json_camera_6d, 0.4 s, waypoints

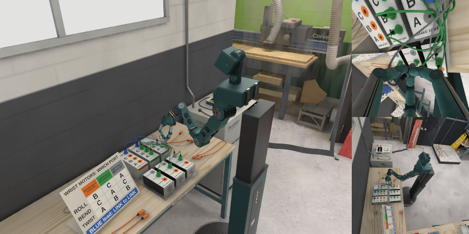R -67 144 1845, -17 98 4, 98 17 3, 8, tips 0 -16 152, 5 3 148, -13 7 152. Base. Camera 1252, -2 -88 -48
{"arm": {"position": [-0.067, 0.144, 1.845], "rotation": [-0.024, -0.049, 0.999, 0.985, 0.170, 0.032], "gripper": 0.008, "thumb": [0.000, -0.016, 0.152], "index": [0.005, 0.003, 0.148], "middle": [-0.013, 0.007, 0.152]}, "base": [0.000, 0.000, 0.000]}

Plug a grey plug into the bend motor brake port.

{"arm": {"position": [-0.080, 0.179, 1.810], "rotation": [-0.156, 0.094, 0.983, 0.965, 0.229, 0.131], "gripper": 0.000, "thumb": [0.000, -0.008, 0.149], "index": [0.002, 0.001, 0.147], "middle": [-0.003, 0.001, 0.147]}, "base": [0.000, 0.000, 0.000]}
